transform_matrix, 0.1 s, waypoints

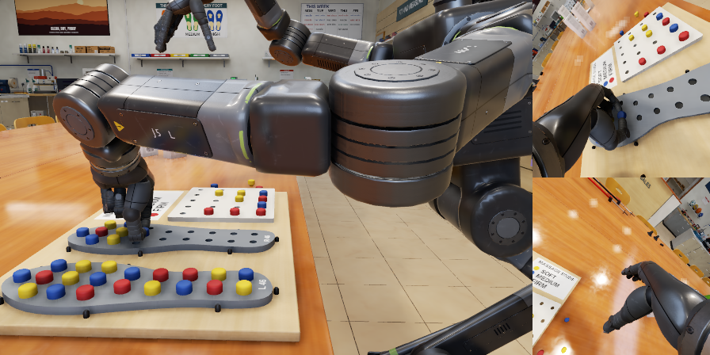R 581 -118 323, 0 0 -100, 100 0 0, 96, tips 15 -12 123, 21 106 124, 4 106 125, -13 107 122, -28 104 102. L 561 252 17, 1 0 -100, -22 97 0, 5, tips 18 -33 106, 19 -60 107, 7 -45 63, -10 -43 56, -22 -42 50. Camera 346 770 230, 6 -97 -22, -100 -6 1
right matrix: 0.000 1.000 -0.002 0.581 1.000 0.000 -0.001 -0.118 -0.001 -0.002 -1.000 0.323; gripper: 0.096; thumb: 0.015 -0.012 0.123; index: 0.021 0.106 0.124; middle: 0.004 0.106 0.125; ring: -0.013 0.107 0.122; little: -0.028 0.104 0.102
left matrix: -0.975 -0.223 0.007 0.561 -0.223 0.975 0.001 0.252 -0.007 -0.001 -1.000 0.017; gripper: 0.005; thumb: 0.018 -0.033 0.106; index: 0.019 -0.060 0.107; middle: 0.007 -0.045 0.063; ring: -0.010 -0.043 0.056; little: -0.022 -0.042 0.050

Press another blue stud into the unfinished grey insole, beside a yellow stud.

right matrix: 0.000 1.000 -0.001 0.582 1.000 0.000 -0.001 -0.118 -0.001 -0.001 -1.000 0.323
left matrix: -0.974 -0.227 0.005 0.560 -0.227 0.974 0.000 0.252 -0.005 -0.001 -1.000 0.011; gripper: 0.000; thumb: 0.018 -0.036 0.105; index: 0.019 -0.056 0.105; middle: 0.007 -0.044 0.064; ring: -0.010 -0.042 0.056; little: -0.021 -0.041 0.051
